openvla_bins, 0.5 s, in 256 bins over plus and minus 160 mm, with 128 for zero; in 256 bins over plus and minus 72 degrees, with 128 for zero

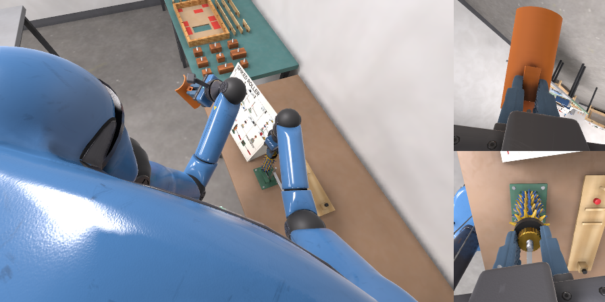R 193 4 826, 0 45 89, 87 -44 22, 28. L -123 -220 725, -63 -23 74, -44 89 -10, 17. Base. Camera 1747, 0 -45 -89

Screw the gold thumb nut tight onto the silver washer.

128 128 128 128 145 162 66 128 128 128 128 128 128 26 128 128 128
